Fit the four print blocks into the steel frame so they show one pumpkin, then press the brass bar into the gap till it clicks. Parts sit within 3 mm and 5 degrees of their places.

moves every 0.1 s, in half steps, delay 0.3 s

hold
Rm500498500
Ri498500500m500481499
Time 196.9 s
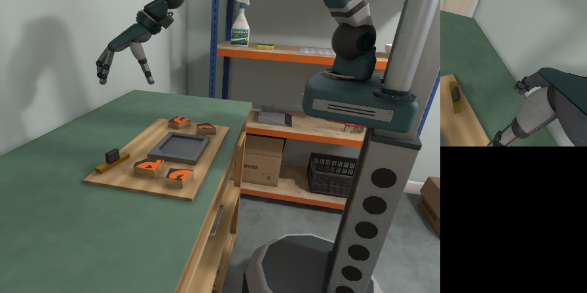C525 R443543438500600499401500485096t515488623i521606624m504606625e546445460

Ri496500500m500456485
Ri495500500m501444462
Rm502458456
Ri498500500m502481468
hold
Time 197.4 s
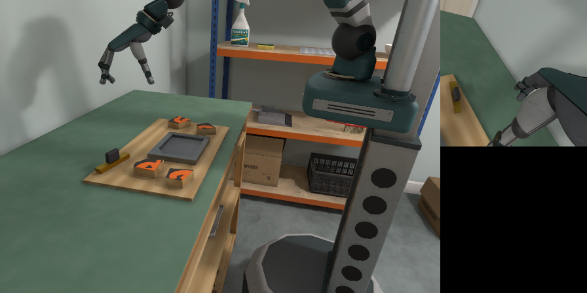C525 R443543438500600499401500485081t515488623i518606624m504562610e546445460

Rm501498493
Rm500500495
B498500504
B493500514
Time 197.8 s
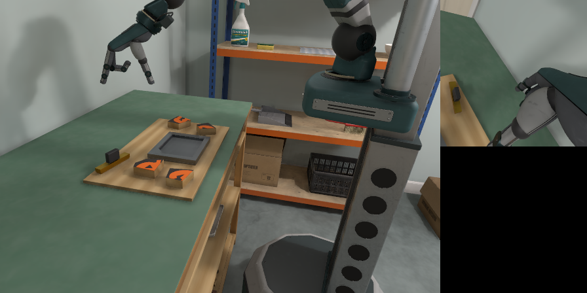C525 R443543438500600499401500485072t515488623i516605624m506543578e546445460

B486500527
R503498497 B478499541
R503498497 B472499553
R503498497 B467498563
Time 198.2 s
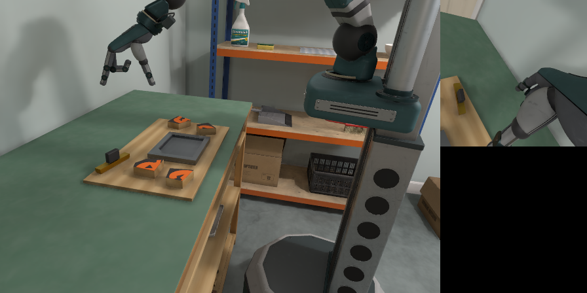C525 R446543431500600499402500481072t515488623i516605624m506544574e549446456

B463498570
B460497575
R503498500 B459497577
B459497576
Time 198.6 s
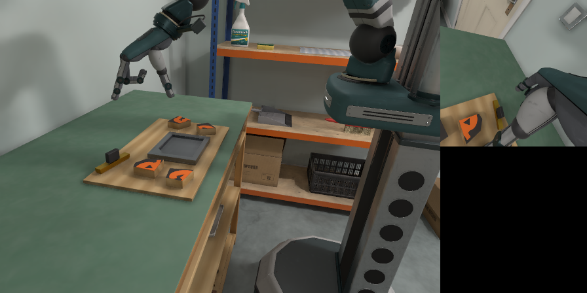C525 R467543398500600499407500464072t515488623i516605624m506544574e563446441

R500500500 B460497573
B464498567
R500500500 B468498559
B474499549
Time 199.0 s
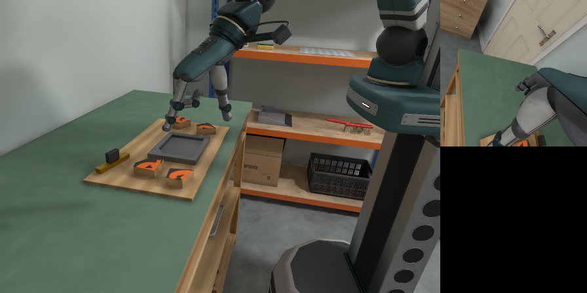C525 R502543362500600499417500444072t515488623i516605624m506544574e585445425

R499500501 B480499537
R497500503 B487499523
B495500511
B507500509
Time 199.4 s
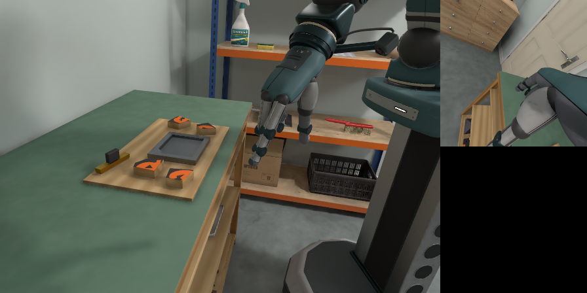C525 R528543343500600499426500432072t515488623i516605624m506544574e601446418

R497502500 B521500519
B535501534
R497502497 B546502547
R500500497 B556502555
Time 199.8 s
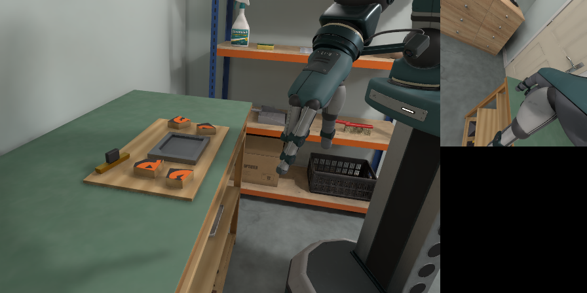C525 R531542338500600499429499430072t515488623i516605624m506544574e601445416

B561503559
R499502499 B563503561
B560503559
B554503552
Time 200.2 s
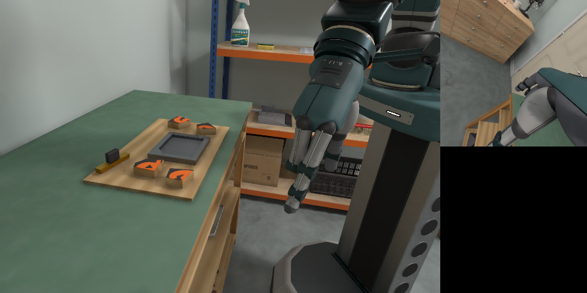C525 R528543316501600499440500420072t515488623i516605624m506544574e586445403

B544502544
B532501530
B518501516
R500496506
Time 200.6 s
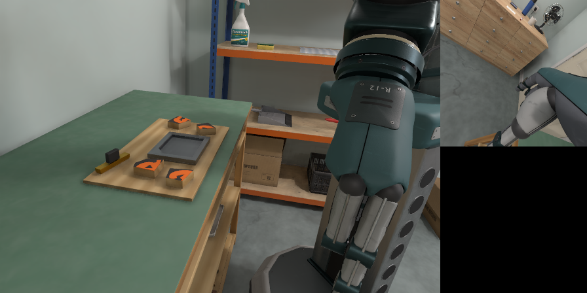C525 R529543292501600499454500411072t515488623i516605624m506544574e573446388

hold
R501498501
hold
R499502499
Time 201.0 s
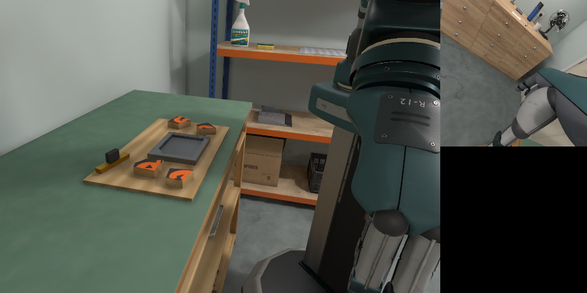C525 R529543288501600499456500410072t515488623i516605624m506544574e570445385

hold
hold
hold
R490512513507496502500t500505501i499495501
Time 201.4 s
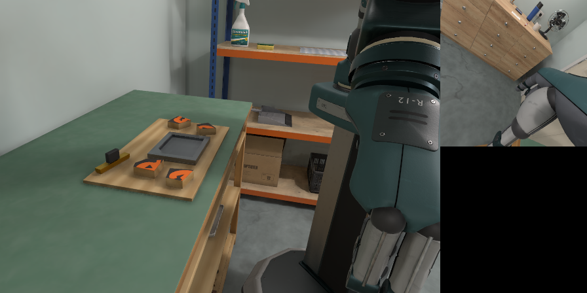C525 R529543288501600499456500410072t515488623i516605624m506544574e570446385

R480524528517488506500t500512501i499489501
R461532549530478508500t500513501i500488501
R448532567541468508500t500513500i500487500
R442528581547462505500t500504501i500495501
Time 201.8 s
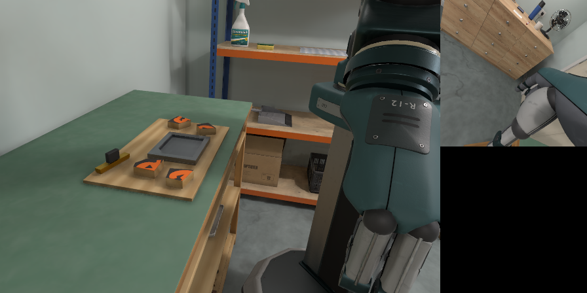C525 R527545291499600505460504409064t515493624i515600625m506544574e569446384

R441524585545460501500t500516500i500483500m500500498
R440526588544458497500t500506500i500494500m500500499
R439528592543456492500t500519499i501483499m500500498
R442526595540456487500t500496500i500506500m500500501
